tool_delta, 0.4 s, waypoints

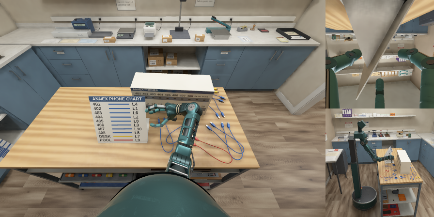R -68 572 426, -96 23 -13, 0 -49 -87, 80, tips 0 -48 153, 42 24 152, -42 24 152. Base. Head 0 50. Camera 731, 0 77 64, 100 0 0

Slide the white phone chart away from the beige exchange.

R501500550500500500501t500500500i501500500m500500500 B500500500
